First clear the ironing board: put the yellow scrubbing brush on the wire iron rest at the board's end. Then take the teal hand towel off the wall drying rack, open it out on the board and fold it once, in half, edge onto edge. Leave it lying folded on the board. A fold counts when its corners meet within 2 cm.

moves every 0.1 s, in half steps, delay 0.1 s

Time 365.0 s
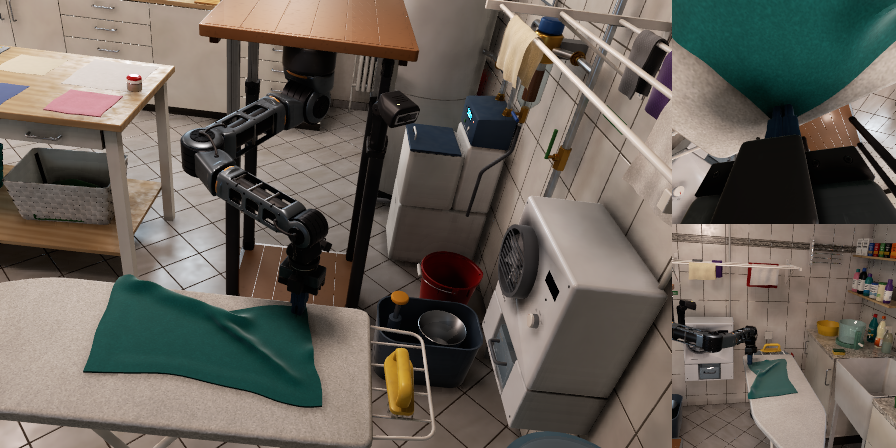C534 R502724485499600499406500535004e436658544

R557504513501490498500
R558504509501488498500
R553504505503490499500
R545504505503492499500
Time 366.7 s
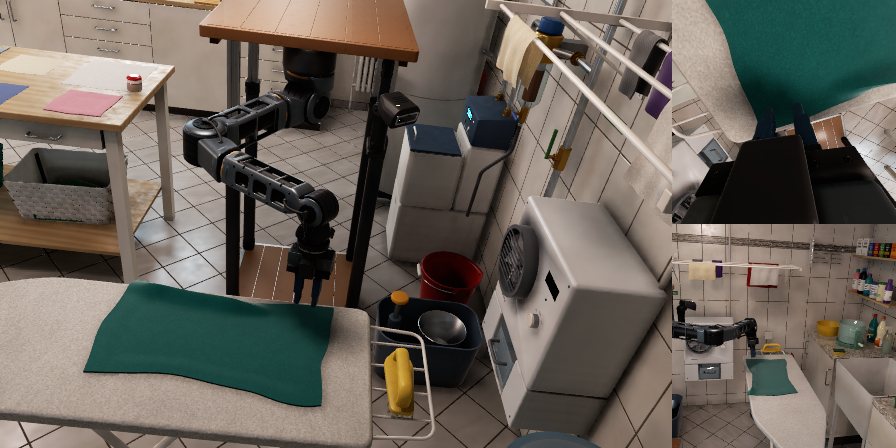C534 R502710477498599485402501519032e436650544

R405482445478492503540e457494534
R407484445480492504534e462502532
R405486445480490504500e464506532
R405492445478490503500e467508529
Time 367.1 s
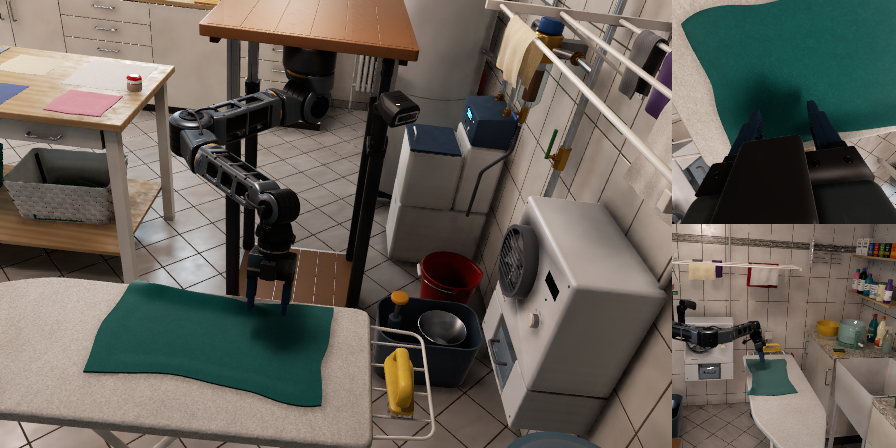C534 R482707465498595470401501512068e427649551

R407500445478492503500
R409504444478492501500
R407512443480492502500e483530520
R409518444480492502500e489530513
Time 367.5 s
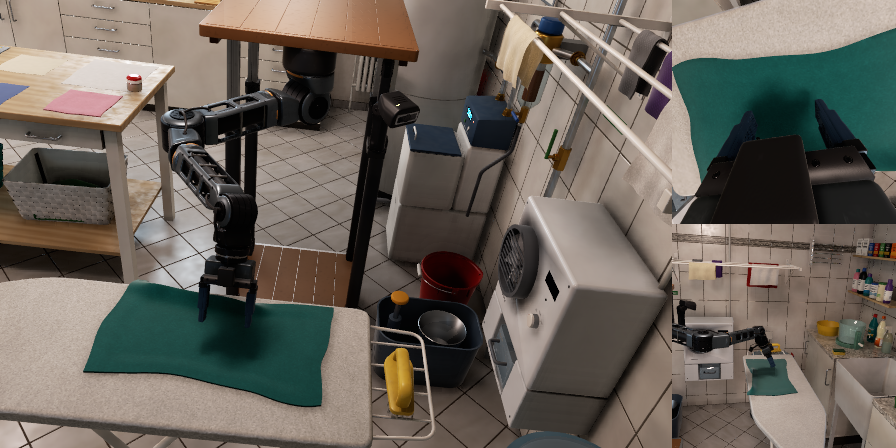C534 R461707452499589455400501505084e420652557

R413522445480492502500e494536511
R416524449481492500500e498536506
R430524457484494499500
R448524468487496500500
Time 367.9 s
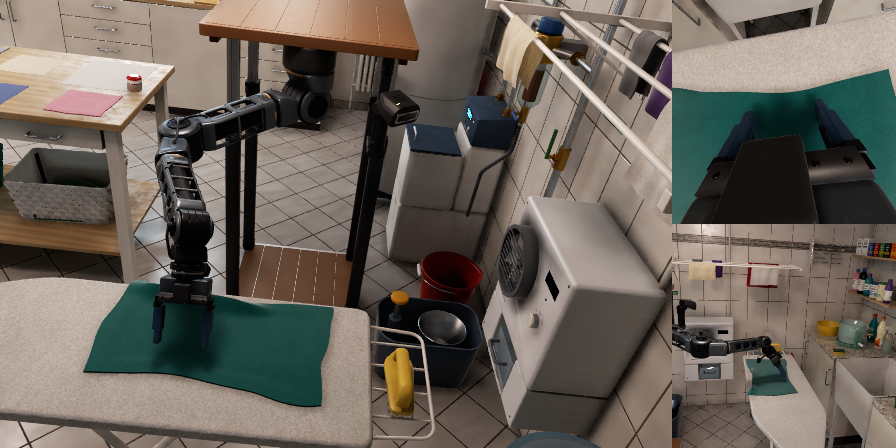C534 R442712440501583444400500498084e419659559

R473526480491498501500
R490530492
R499530497
R501528498
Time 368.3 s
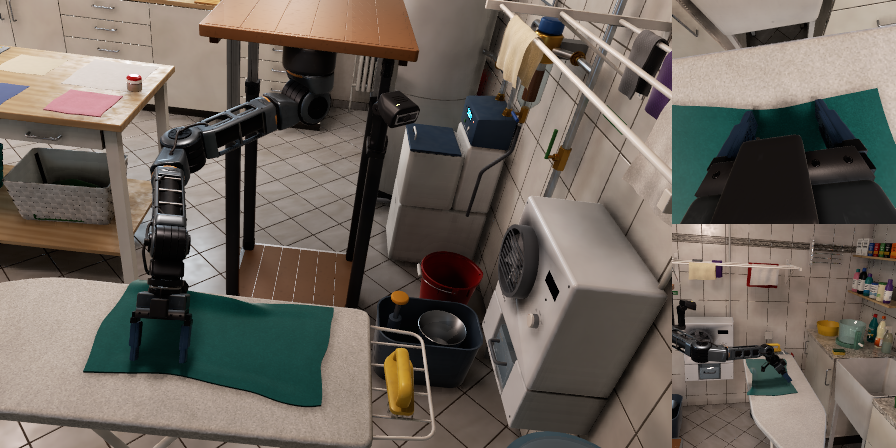C534 R434719435502579438400500496084e420665559

R501516496
R500510487
R499510466500504500500
R499510447500506500500e556498447
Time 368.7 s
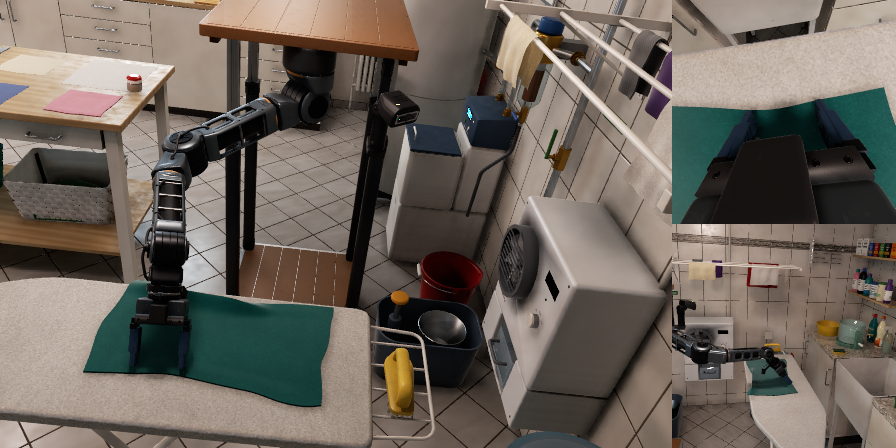C534 R434721434503579438400500496084e422667558

R501510441499508502500
R501510446499508502500
R501510465
hold
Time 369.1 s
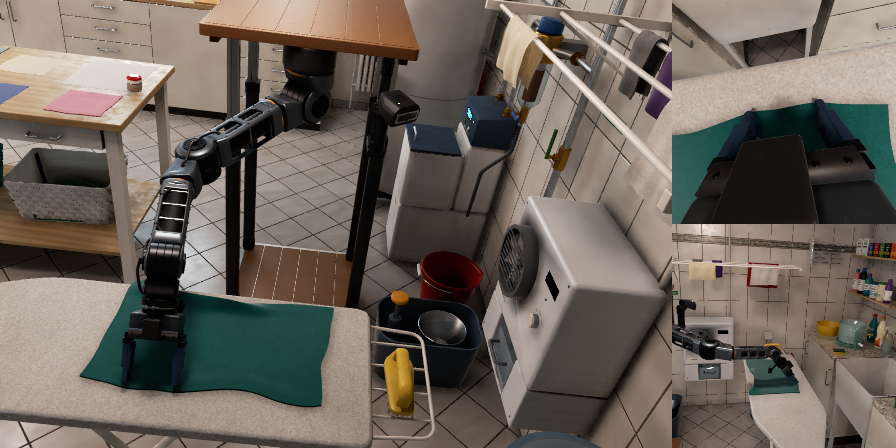C534 R433721423500579438400501501084e433666548

hold
hold
hold
hold
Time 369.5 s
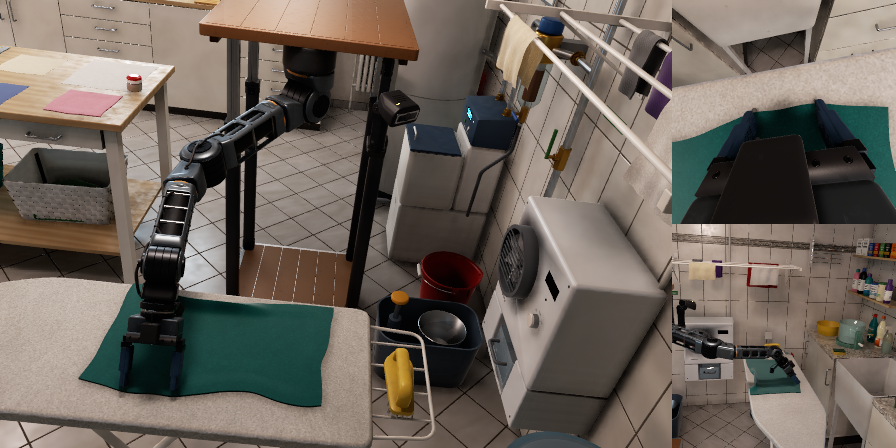C534 R433721421500579438400501501084e435666546

hold
hold
R503510497
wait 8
R503508486
R501508477
R502508475
R503506480
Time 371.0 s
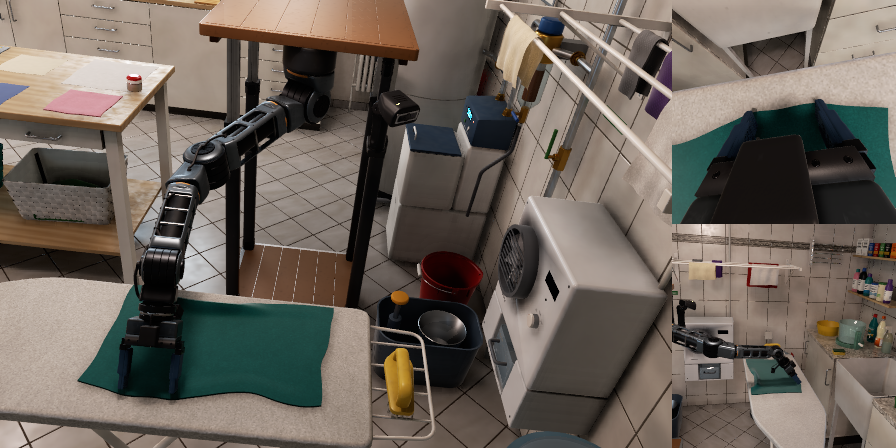C534 R433721419500579438400501501084e439666544

R502486488
R499462502501500503490
R486438523506500502490
R470432545511502499460
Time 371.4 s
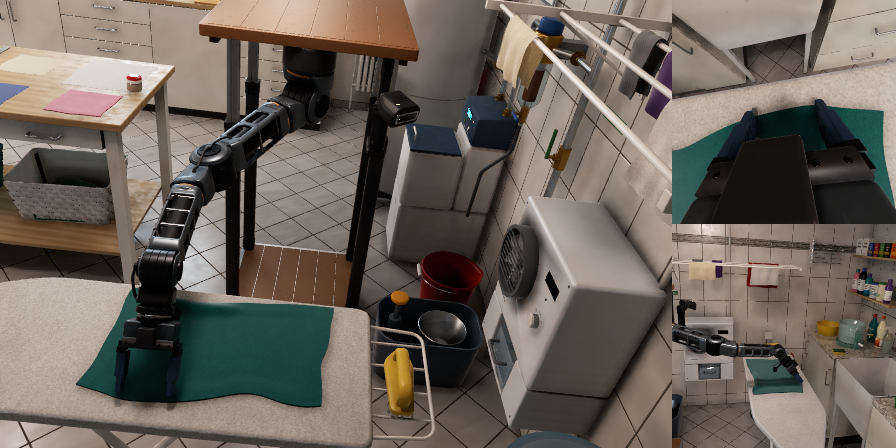C534 R432718417499579439400500501084e442664542

R452450566518502498460e444460534
R447474581524502498467
R443484588528502499500
R442488590528500499500
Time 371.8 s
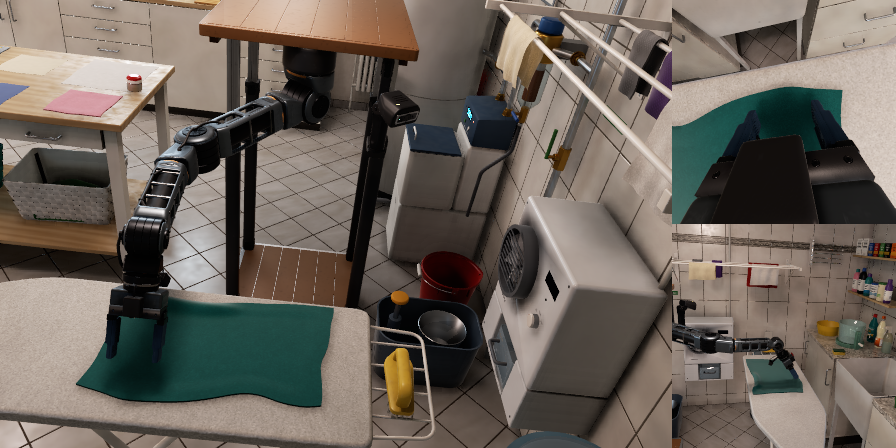C534 R424709429499586449400500502073e430657549

R448492592528500497500
R452500598532500494500e467482529
R462510601532500492500
R468518603533500490500
